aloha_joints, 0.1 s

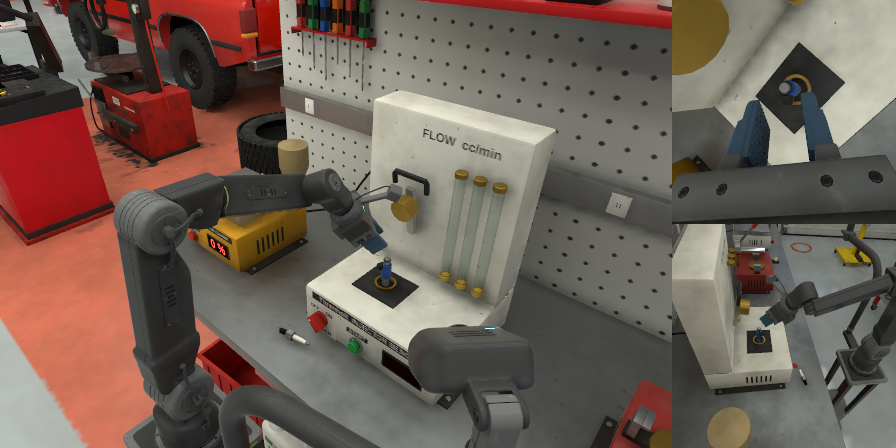R joints -4 -1 111 -30 40 64, 443 -68 261, 54 -28 -79, -62 -77 -15, 32. Camera -199 -551 815, 62 57 -54, 68 -73 0
[-0.075, -0.013, 1.943, -0.518, 0.701, 1.121, 0.34]

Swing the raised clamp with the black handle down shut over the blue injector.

[-0.047, -0.020, 1.836, -0.373, 0.783, 1.121, 0.33]
